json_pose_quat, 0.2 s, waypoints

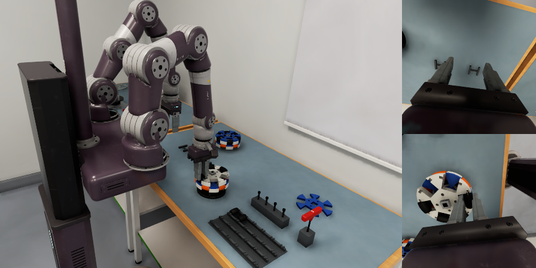R 306 -123 91, -1 0 -100, -100 0 1, 19. L 356 187 163, 0 0 -100, 1 100 0, 70. Base. Camera -246 -859 669, 54 73 -41, 81 -58 4
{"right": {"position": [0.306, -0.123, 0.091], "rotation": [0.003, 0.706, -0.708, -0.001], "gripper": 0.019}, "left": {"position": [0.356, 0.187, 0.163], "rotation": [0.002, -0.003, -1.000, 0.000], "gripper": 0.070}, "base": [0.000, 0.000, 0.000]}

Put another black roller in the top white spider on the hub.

{"right": {"position": [0.307, -0.123, 0.088], "rotation": [0.002, 0.706, -0.708, -0.001], "gripper": 0.000}}
